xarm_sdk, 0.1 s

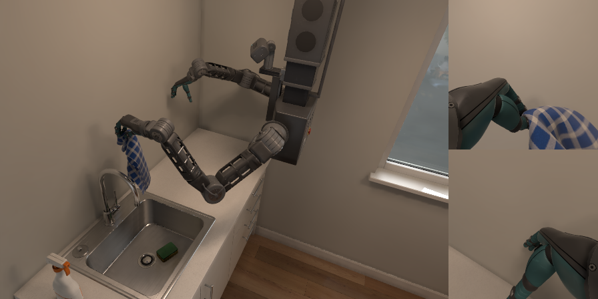R 636 -9 1344, 0 0 -100, 100 0 0, 96, tips 15 -12 123, 21 106 124, 4 106 125, -13 107 122. L 586 539 1411, 65 -3 -76, -76 0 -65, 5, tips 17 -32 126, 19 -51 126, 4 -53 126, -13 -47 121. Base. Camera -184 1363 2060, 30 -78 -55, -91 -40 6
right.set_servo_cartesian([636.2, -9.5, 1344.1, -180.0, 0.0, 90.0])
right.set_gripper_position(850)
right.move_thumb(14.9, -12.0, 123.1)
right.move_index(21.1, 105.6, 124.2)
right.move_middle(3.9, 106.3, 125.3)
right.move_ring(-12.6, 106.7, 121.6)
left.set_servo_cartesian([585.7, 539.0, 1411.0, -139.8, -1.5, -91.2])
left.set_gripper_position(46)
left.move_thumb(16.6, -31.8, 126.2)
left.move_index(19.5, -51.1, 125.7)
left.move_middle(4.3, -52.9, 126.2)
left.move_ring(-12.7, -46.8, 121.4)
base.move(0.0, 0.0, 0.0)

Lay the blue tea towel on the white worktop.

right.set_servo_cartesian([636.2, -9.6, 1344.1, -180.0, 0.0, 90.0])
left.set_servo_cartesian([589.2, 498.8, 1410.9, -140.1, -0.4, -90.2])
left.set_gripper_position(0)
left.move_thumb(17.9, -61.7, 115.4)
left.move_index(19.6, -35.2, 119.9)
left.move_middle(4.8, -44.5, 122.1)
base.move(-0.2, 0.0, 0.0)
